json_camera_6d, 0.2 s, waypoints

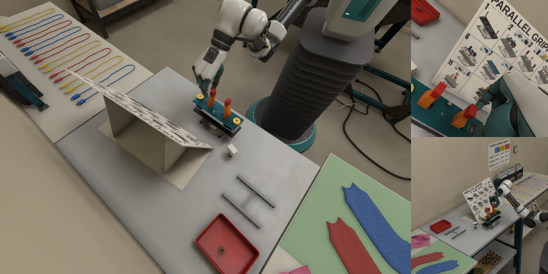R 14 -152 623, -3 50 87, -65 65 -39, 12, tips 15 28 124, 15 64 125, 6 45 63, -10 43 56, -22 42 51. Base. Camera 630, 2 -50 -87
{"arm": {"position": [0.014, -0.152, 0.623], "rotation": [0.759, 0.574, -0.306, -0.650, 0.649, -0.395], "gripper": 0.012, "thumb": [0.015, 0.028, 0.124], "index": [0.015, 0.064, 0.125], "middle": [0.006, 0.045, 0.063], "ring": [-0.010, 0.043, 0.056], "little": [-0.022, 0.042, 0.051]}, "base": [0.000, 0.000, 0.000]}

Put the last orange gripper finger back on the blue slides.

{"arm": {"position": [0.016, -0.161, 0.603], "rotation": [0.769, 0.562, -0.305, -0.639, 0.657, -0.400], "gripper": 0.023, "thumb": [0.015, 0.020, 0.124], "index": [0.015, 0.073, 0.125], "middle": [0.006, 0.044, 0.069], "ring": [-0.010, 0.042, 0.061], "little": [-0.021, 0.040, 0.055]}, "base": [0.000, 0.000, 0.000]}
